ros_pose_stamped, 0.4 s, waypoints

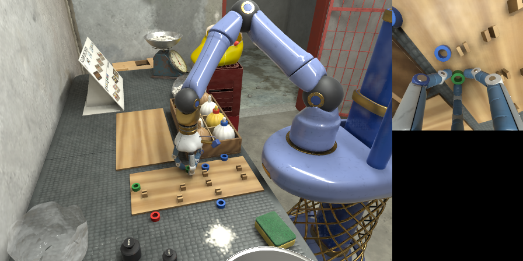R 461 -60 23, 0 0 -100, 85 52 0, 28, tips 0 -21 147, 19 11 147, -19 11 147. Base. Camera 591 661 632, -18 -83 -53, -98 22 -1
pose: {position: {x: 0.4612, y: -0.0600, z: 0.0229}, orientation: {x: 0.490, y: 0.872, z: 0.000, w: 0.001}}
gripper: {position: 0.0278}
thumb: {thumb_x: 0.0000, thumb_y: -0.0214, thumb_z: 0.1469}
index: {index_x: 0.0192, index_y: 0.0113, index_z: 0.1467}
middle: {middle_x: -0.0190, middle_y: 0.0111, middle_z: 0.1469}
base: {forward: 0.0000, left: 0.0000, turn_left: 0.000}

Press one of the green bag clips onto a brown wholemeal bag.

pose: {position: {x: 0.4607, y: -0.0594, z: 0.0208}, orientation: {x: 0.489, y: 0.872, z: 0.001, w: 0.000}}
gripper: {position: 0.0079}
thumb: {thumb_x: 0.0000, thumb_y: -0.0168, thumb_z: 0.1469}
index: {index_x: 0.0135, index_y: 0.0076, index_z: 0.1455}
middle: {middle_x: -0.0125, middle_y: 0.0072, middle_z: 0.1457}
base: {forward: 0.0000, left: 0.0001, turn_left: 0.000}
